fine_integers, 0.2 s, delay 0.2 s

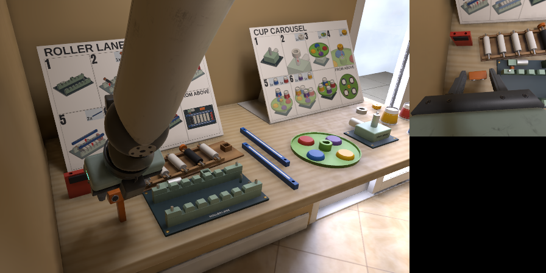R 583 304 77, 59 6 -81, 10 -100 0, 51. Base. Camera 106 378 425, 78 -41 -47, -46 -89 1
58295,30393,7742,-29513,-1425,-9689,5084,0,0,0

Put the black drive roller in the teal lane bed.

60236,26975,12533,-29200,-1291,-9148,3184,1,-24,0
